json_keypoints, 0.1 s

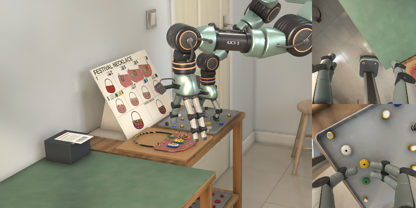R 215 -455 24, 0 0 -100, 29 -96 0, 24, tips 0 -21 129, 12 20 130, -12 20 131. L 614 134 243, 0 0 -100, 0 -100 0, 126, tips 0 75 145, 12 -74 147, -12 -74 147. Base. Camera 1195 1283 699, -38 -88 -29, -91 41 -4
{"right": {"points": [214.5, -454.9, 144.3, 208.4, -433.9, 24.3, 221.3, -476.2, 24.4], "thumb": [0.0, -21.4, 129.1], "index": [11.5, 19.7, 130.3], "middle": [-11.5, 20.0, 130.7]}, "left": {"points": [614.6, 134.3, 363.4, 614.4, 61.4, 243.2, 614.3, 207.5, 243.5], "thumb": [0.0, 75.2, 145.4], "index": [11.5, -74.1, 146.5], "middle": [-11.5, -74.1, 146.5]}, "base": [0.0, 0.0, 0.000]}

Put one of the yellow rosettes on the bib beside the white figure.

{"right": {"points": [215.3, -454.9, 142.3, 209.1, -433.8, 22.3, 222.1, -476.2, 22.4], "thumb": [0.0, -21.6, 129.1], "index": [11.5, 19.8, 130.2], "middle": [-11.5, 20.1, 130.7]}, "left": {"points": [614.4, 134.4, 363.4, 614.2, 61.4, 243.4, 614.2, 207.5, 243.5]}, "base": [-0.2, -0.1, 0.000]}
